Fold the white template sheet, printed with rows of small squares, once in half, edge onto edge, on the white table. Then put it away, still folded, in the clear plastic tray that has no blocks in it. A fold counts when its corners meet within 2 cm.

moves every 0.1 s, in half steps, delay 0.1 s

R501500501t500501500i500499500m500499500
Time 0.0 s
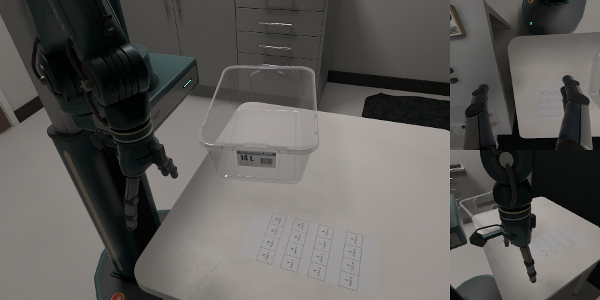C539 R459605348500600500538500593106t500437622i510562623m490562623e434508380

R517504502500506500500t500504502i500497501m500497501
R540510505500512500500t500518505i500486504m500486504
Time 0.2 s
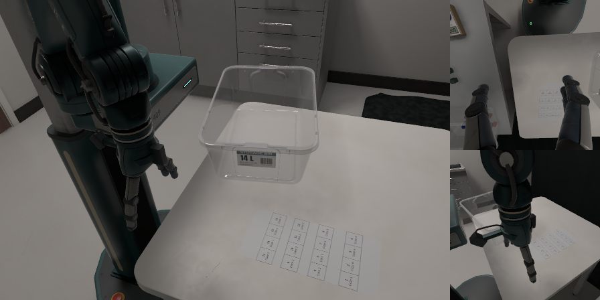C539 R459605348500600500538500592106t500437622i510562623m490562623e434508380

R564518505500522500500t500504500i500496500m500496500
R582522506500534500500t500501498i500497499m500497499
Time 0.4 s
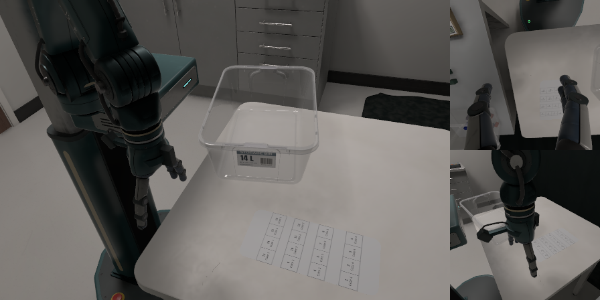C539 R465607348500600500543500590096t500445625i510556625m490556625e437508379

R594526509500544500500t500503496i500495497m500495497
R599530509500552500500t500507498i500492498m500492498
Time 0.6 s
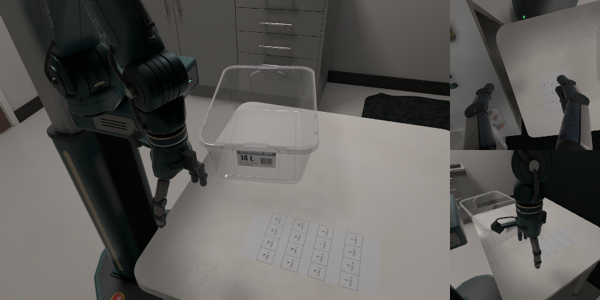C539 R474609349500600500556500583096t500444624i510555624m490555624e444510376

R599530509500558500500t500509499i500490499m500490499
R601532510499564499500t500508500i500495500m500495500
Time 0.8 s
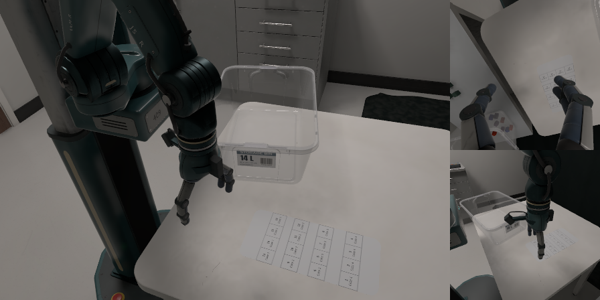C539 R485613350499600501571500570084t500450622i510548623m490548623e453512374

R599532509500566497500t500507500i500490500m500490500
R598534510500568497500t500506500i500494500m500494500
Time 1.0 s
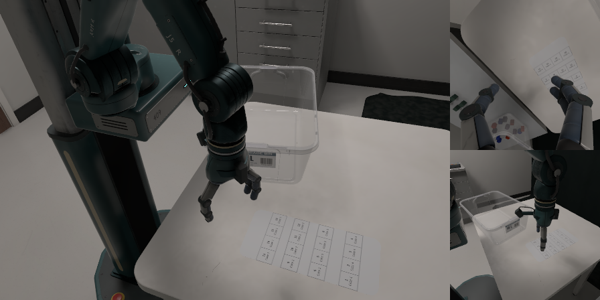C539 R495616350500600500586500552076t500454622i510545623m490545623e463515372

R595538510499568499500t500506500i500488500m500488500
R594542509499566499500t500507500i500495500m500495500
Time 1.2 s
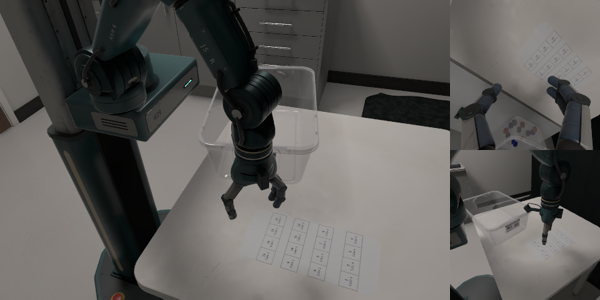C539 R506620351500600501596500529068t500458622i510540623m490540623e472518371

R592546507499562499500t500507500i500495500m500495500
R589550508499560499500t500501500i500499500m500499500
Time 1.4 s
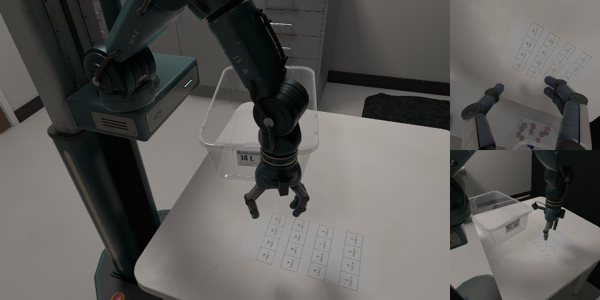C539 R516625352500600500600500505059t500462622i510535623m490535623e481523371

R578556508499552499500t500506499i500490499m500490499
R565560507500544497500t500499500i500497500m500497500
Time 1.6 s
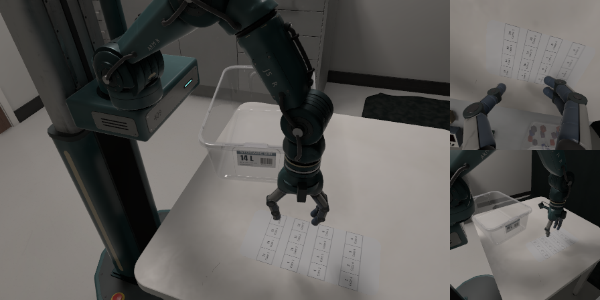C539 R526631353500600500599500484057t500463622i510534623m490534623e490529371

R545558504498534496500t500506500i500496500m500496500
R526554502497522497500t500502500i500502500m500502500
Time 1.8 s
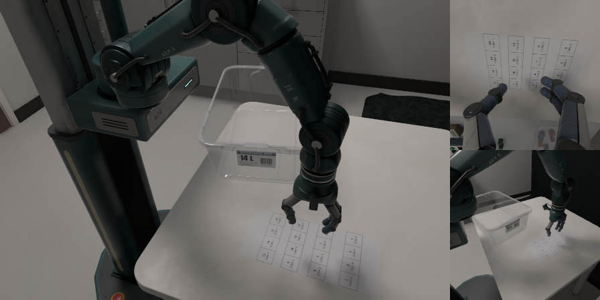C539 R532637354500600501595500469050t500465622i510530623m490530623e497535371

R508536500499512499500
R501516499
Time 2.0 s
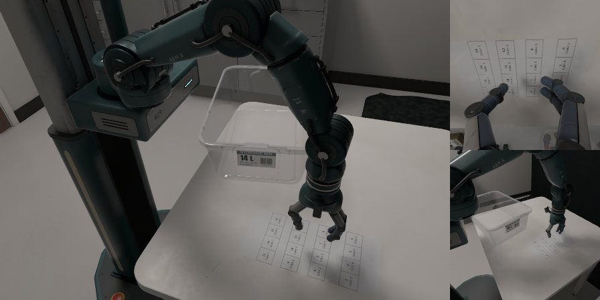C539 R535643354500600500593499463049t500468622i510531623m490531623e501540371

hold
R499498501
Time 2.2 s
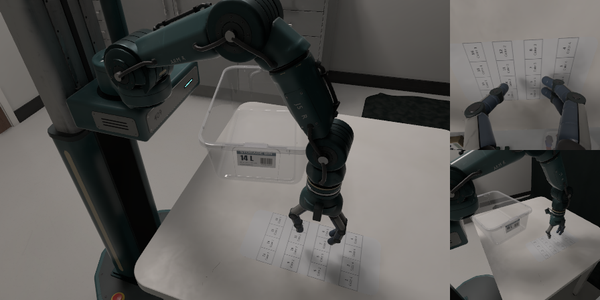C539 R535644354501600500592499462049t500468622i510532623m490532623e502542370

hold
R494508500
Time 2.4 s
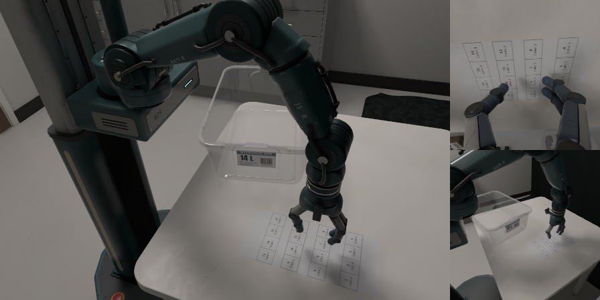C539 R535644354501600500593499462050t500468622i510532623m490532623e502542370

R484524499
R483534498
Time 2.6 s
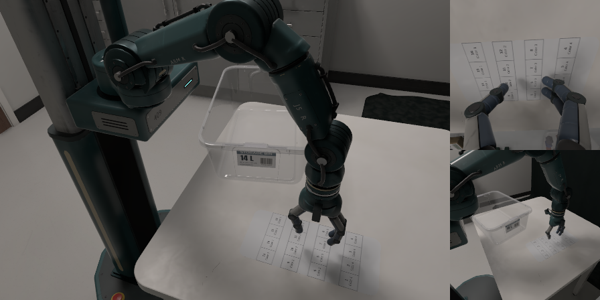C539 R534645354501600500593499462050t500468622i510532623m490532623e502542370

R489536500
R494530500
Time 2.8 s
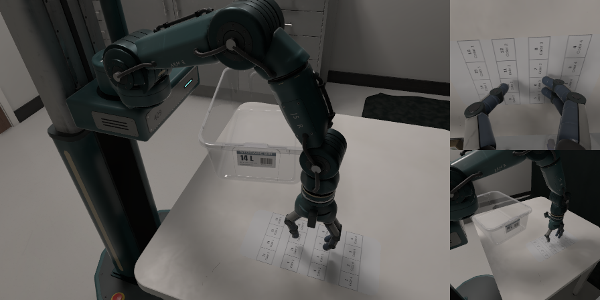C539 R533649353501600500593499462050t500468622i510532623m490532623e502545369

R497524500
R496516502
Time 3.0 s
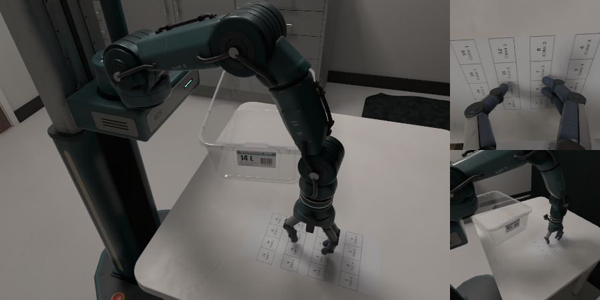C539 R532653353501600500593499462050t500468622i510532623m490532623e503547369

R499510501
R499506501
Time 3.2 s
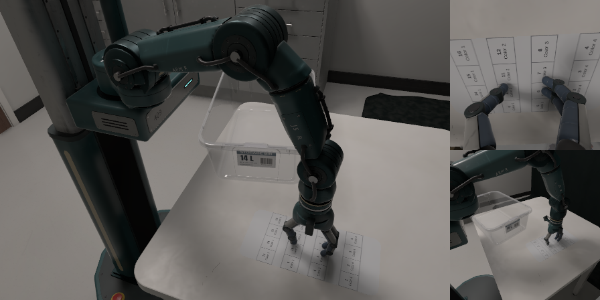C539 R532654353501600500593499462050t500468622i510532623m490532623e504549368

hold
Ri500500501m500500501
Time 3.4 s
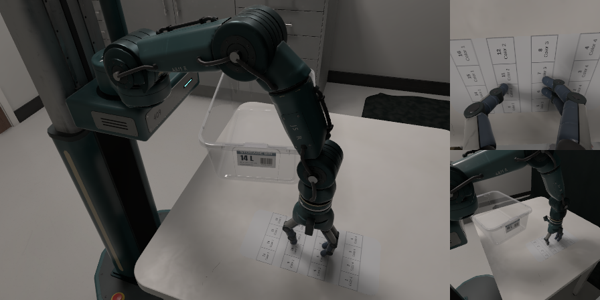C539 R532654353501600500593499462050t500468622i510532623m490532623e504549368

Rt500499501
Rt500500501i500499501m500499501
Rt500503500i500498500m500498500
R499508501t500507499i500495499m500495499
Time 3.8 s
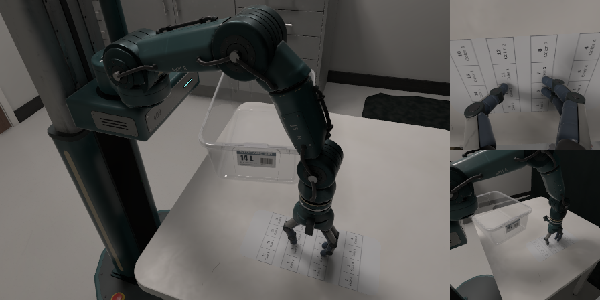C539 R532654353501600499593499462050t500468622i510531623m490531623e504549368

Rt500508499i500494499m500494499
Rt500508499
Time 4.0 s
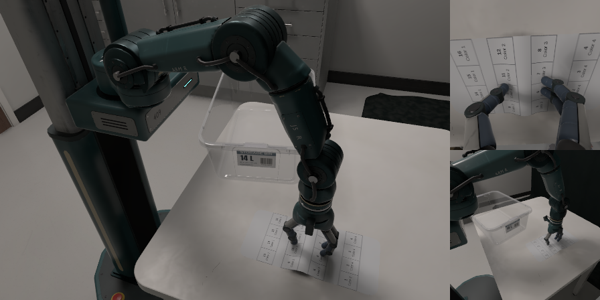C539 R532654353501600500593499462046t500469622i510530623m490530623e504549368

Rt500507500i500495500m500495500
Rt500506500i500495500m500496500
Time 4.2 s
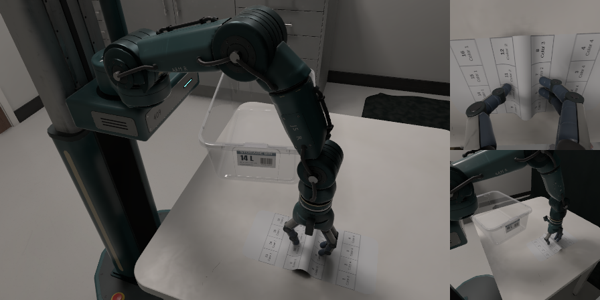C539 R532654353501600500593499462039t500473621i510527622m490527622e504549368

Rt500505500i500495500m500495500
hold
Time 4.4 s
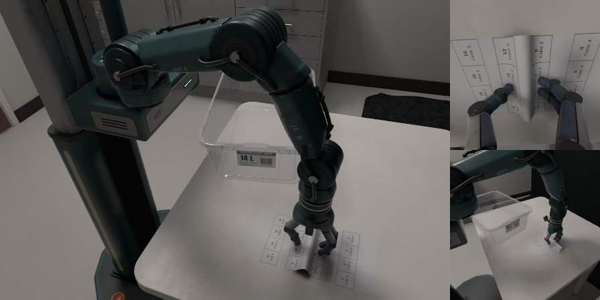C539 R532654353501600500593499462035t500476621i510525622m490525622e504549368

Rt500502500
Ri500499501m500499501
Rt500500501
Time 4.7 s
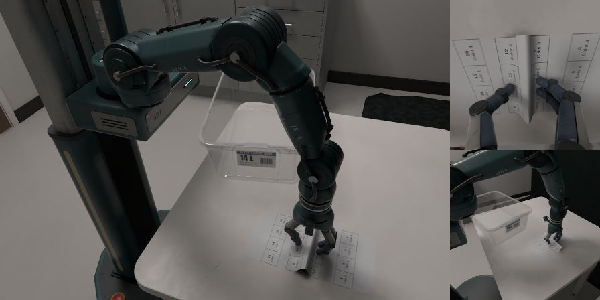C539 R532654353501600500593499462031t500477621i510522622m490522622e504549368

Ri500500501m500500501
R497504500t500498501i500501501m500501501
hold
R499502501t500499501i500500501m500500501
Rt500501500i500499500m500499500
Rt500505499i500496499m500496499
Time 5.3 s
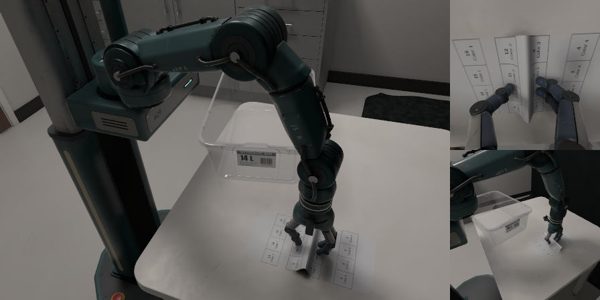C539 R532654353501600500593499462031t500477622i510522623m490522623e504549368

Rt500507499i500495499m500495499
hold
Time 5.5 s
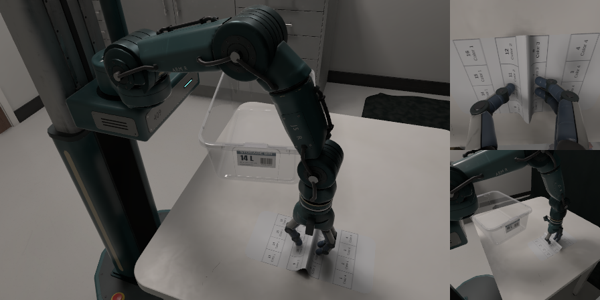C539 R532654353501600500593499462027t500479621i510521622m490521622e504549368

R497500500i500496500m500496500
Rt500504500i500496500m500496500
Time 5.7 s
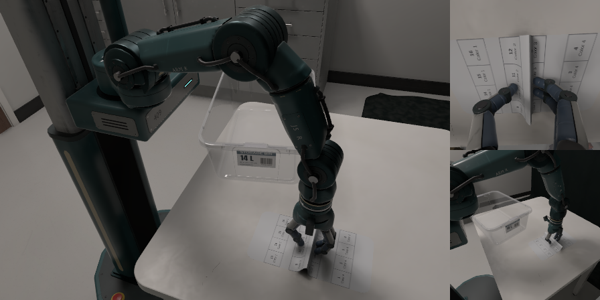C539 R532654353501600500593499462021t500483621i510518622m490518622e504549368

R499496501
R499492501t500504500i500497500m500497500
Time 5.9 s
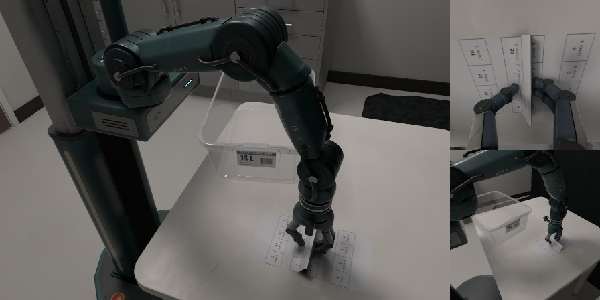C539 R532654353501600500593499462017t500485621i510516622m490516622e504549368

R499490501t500504499i500496499m500497499
R497488500m500497499
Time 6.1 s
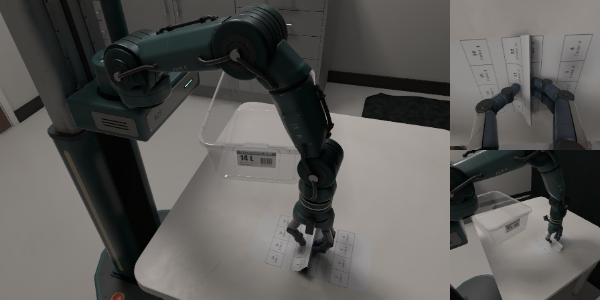C539 R532653353501600500593499462014t500487621i510515622m490514622e504548368

R497484500t500503499i500496499m500496499
R499482501m500497500
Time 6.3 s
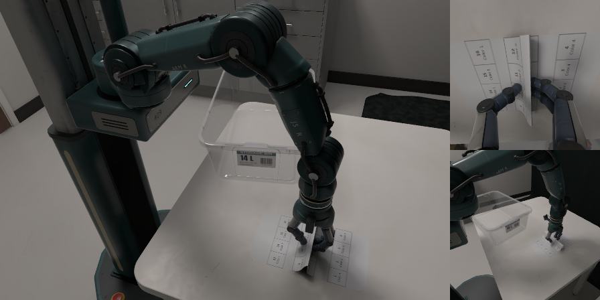C539 R532652353501600500593499462010t500488620i510513621m490513621e503547369

R499478501i500498500
R497474500t500502500
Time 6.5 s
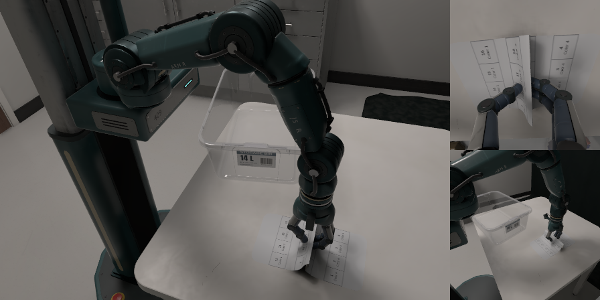C539 R532650353501600500593499462008t500489620i510511621m490511621e503546369

R497464500i500499500m500499500
R497452500501502501500m500498500
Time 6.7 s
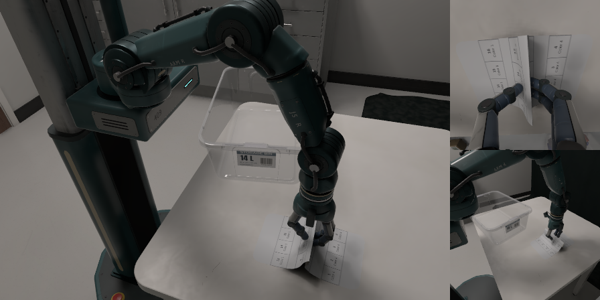C539 R532647353501600500593499462006t500490620i510511621m490511621e502544369

R492440503505502510500t500502500i500498500e483470506
R487432505509500522500m500498500e490476507
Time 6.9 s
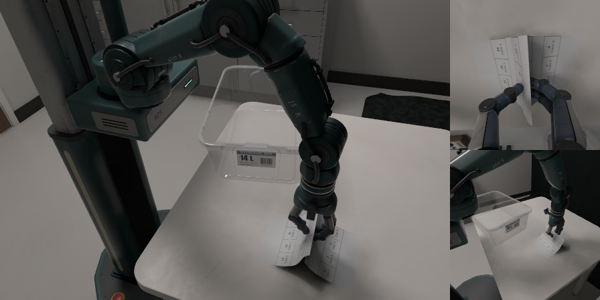C539 R532641354500600500592500461005t500491620i510510621m490510621e501540370

R485434507514498532500i500498500e504490507
R480444509515500536500t500502500i500498500m500498500e516504504
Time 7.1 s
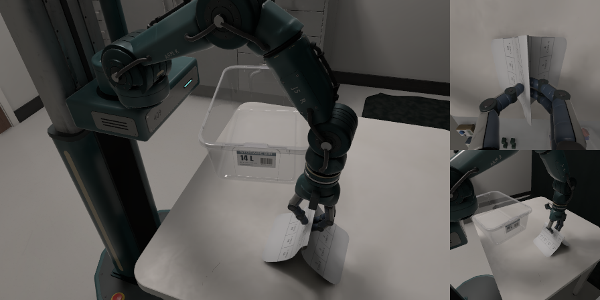C539 R530634354491599504592510462003t500492620i510509621m490509621e499537371

R476456511514500538500i500498500e518518501
R472464512514500538500i500498500m500498500e523524499
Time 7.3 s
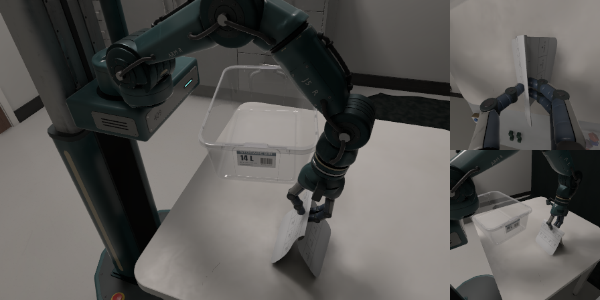C539 R528628355477597509590524463001t500493620i510508621m490508621e500537371

R466472515517500538500t500502500i500498500m500498500
R464480515517500538500i500498500
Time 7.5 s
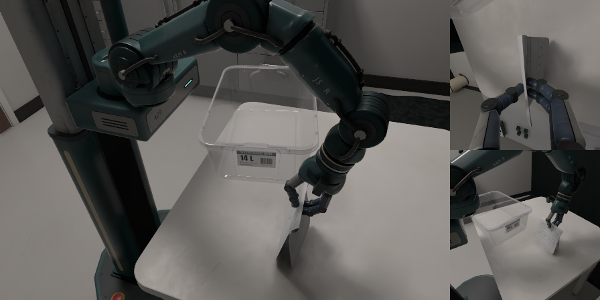C539 R525625357464592514585538464000t500493620i510507621m490507622e502539371

R461488515515500536500i500498500m500498500
R459494517515500536500t500503499
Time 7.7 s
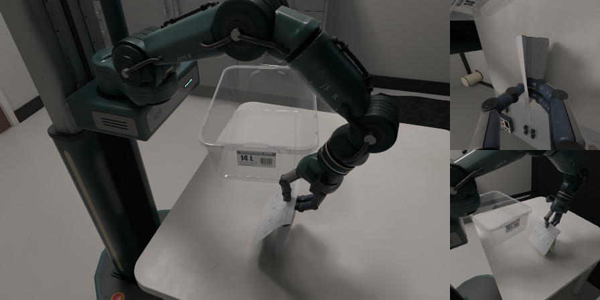C539 R521623358452586520579552467000t500494620i510507622m490507622e504542371

R457500517515500536500t500502500
R455504518514500535500t500501500i500499500m500499500
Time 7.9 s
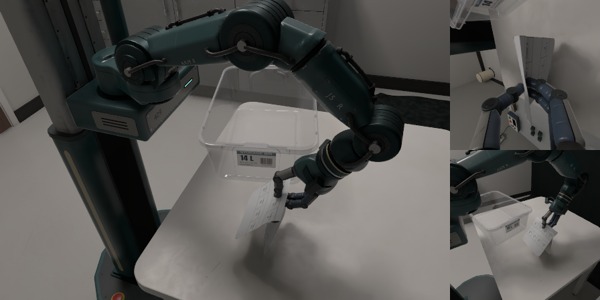C539 R516622360442577524571563470000t500494621i510507622m490507622e506546370

R466506515509500525500t500499500
R482502508t500499500i500500501
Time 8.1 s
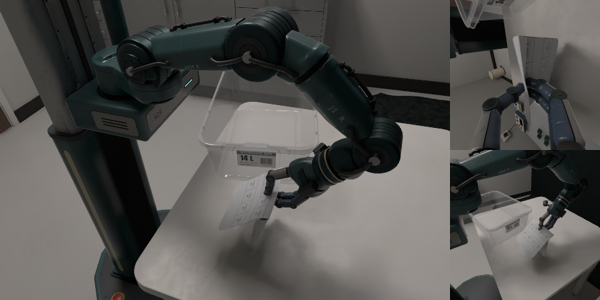C539 R512623362433569528563573474000t500494621i510507622m490507622e508550370

Rm500500501
Rm500501500
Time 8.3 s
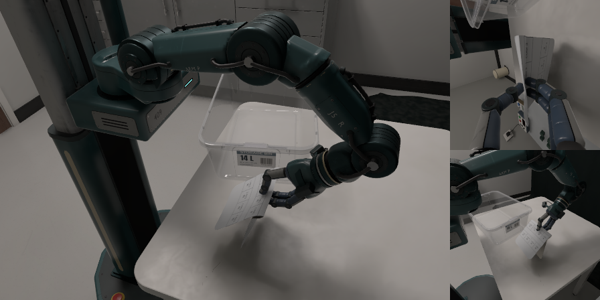C539 R511623362431567528561575474000t500493621i510507623m490506622e509552370

R499500501501500501500t500499501
hold
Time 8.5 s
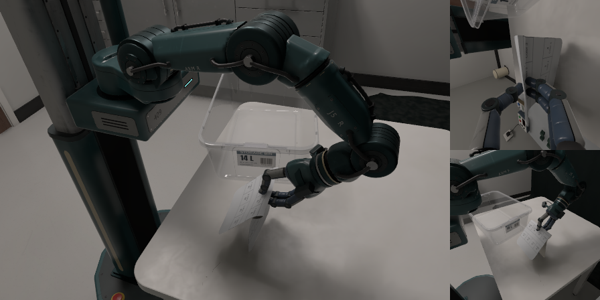C539 R510623362431567528561575474000t500493621i510507623m490507623e509552370

Ri500501500
hold
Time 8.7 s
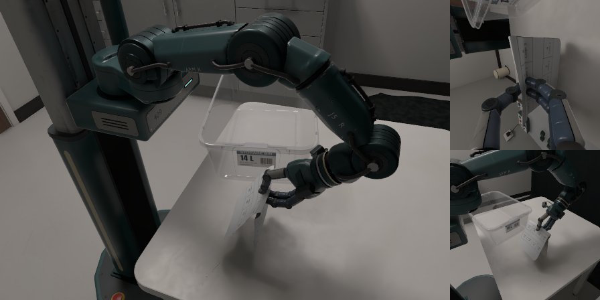C539 R511623362431566529561575475001t500492622i510507623m490507622e509552370

Rm500500501
hold
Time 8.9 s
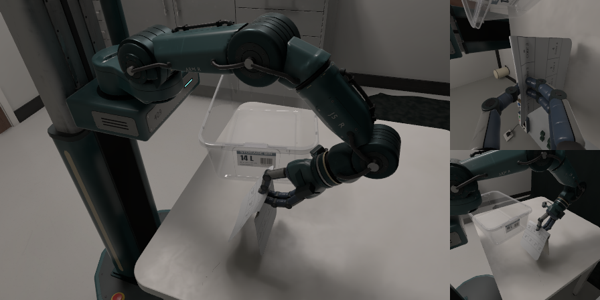C539 R511623362431566529561575475002t500491622i510508623m490507622e509552370

hold
hold
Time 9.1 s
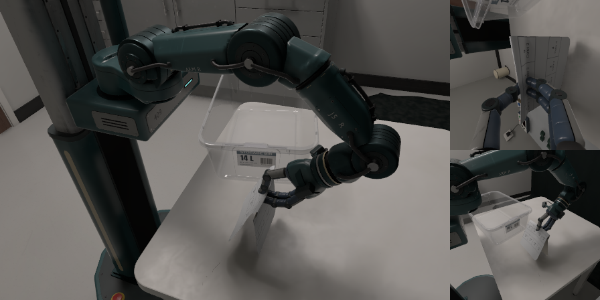C539 R511623362431566529561575475002t500491622i510508623m490508623e509552370

hold
Ri500499500
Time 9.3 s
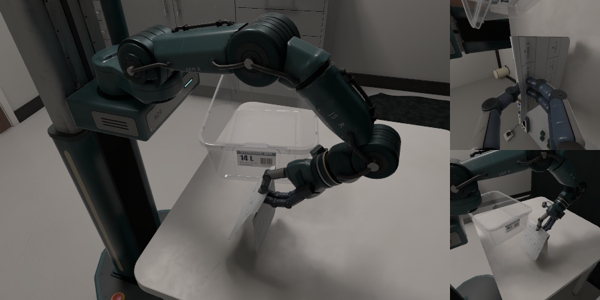C539 R511623362431566529561575475002t500491622i510508623m490508623e509552370

hold
hold
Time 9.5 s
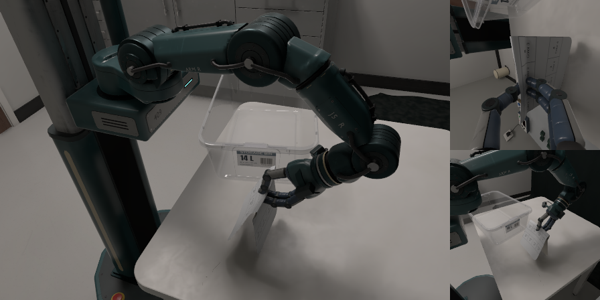C539 R511623362431566529561575475002t500491622i510508623m490508623e509552370

hold
Rt500501500
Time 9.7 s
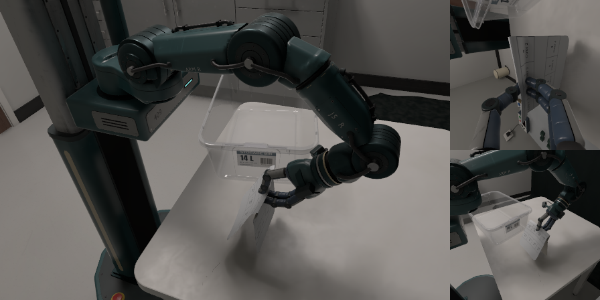C539 R511623362431566529561575475002t500491622i510507623m490508623e509552370

R499500499
R504520498
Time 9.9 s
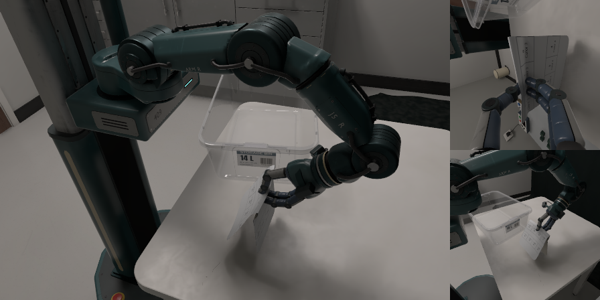C539 R511623362431566529561575475001t500492622i510507623m490508623e509552370

R510544495499500499500m500499500
R527546489497500494500
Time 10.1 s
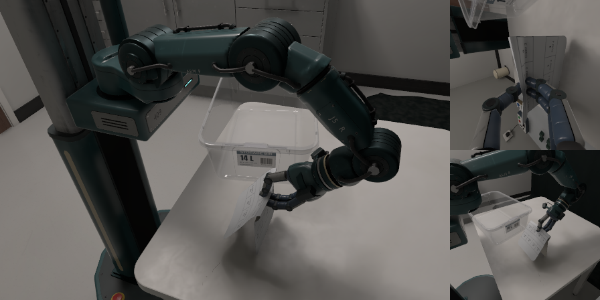C539 R511626362431566529561575475001t500492622i510507623m490508623e509554370

R541532483494498486500
R549524480491498478500
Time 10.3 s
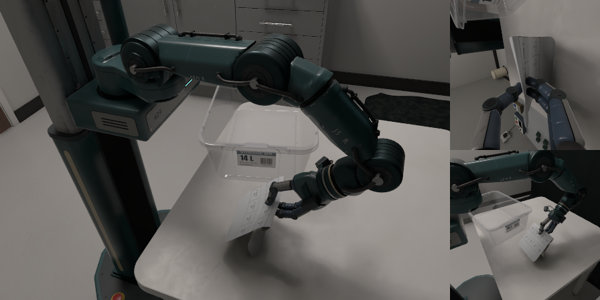C539 R515631361432568528563573474000t500492622i510507623m490507623e511561370

R549524477488500469500
R548532479486500465500
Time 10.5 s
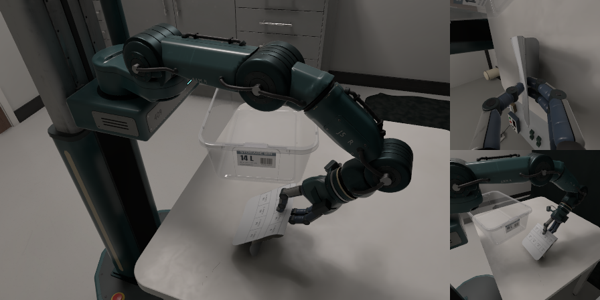C539 R521634358439575525569566471000t500492622i510507623m490507623e511564370

R546538480486500465500
R543542483485500464500
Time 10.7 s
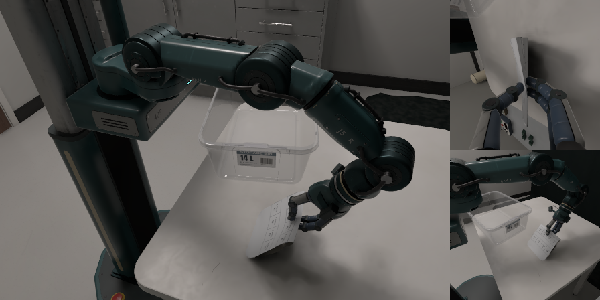C539 R526637356449583521577556468000t500492622i510507623m490507623e511563370

R538544483485500464500
R531544485485500464500
